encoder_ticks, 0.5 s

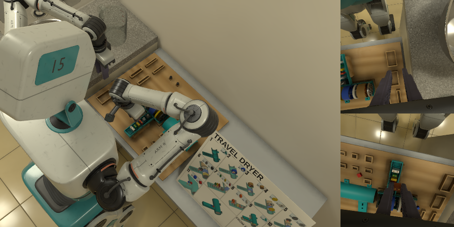R joints 121 10 -108 125 -82 67 -73, 314 -6 111, 20 1 -98, -5 100 0, 19. L joints 117 55 -103 129 108 -88 72, 334 205 157, 0 0 -100, 1 100 0, 28. Torso joints 363. Base. Camera -56 -466 1279, 37 29 -89, 72 -69 7
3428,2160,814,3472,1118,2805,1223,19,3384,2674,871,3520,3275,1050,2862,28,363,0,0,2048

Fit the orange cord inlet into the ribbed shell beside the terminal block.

3419,2129,813,3484,1097,2791,1273,0,3384,2674,872,3520,3275,1051,2862,28,362,0,0,2048
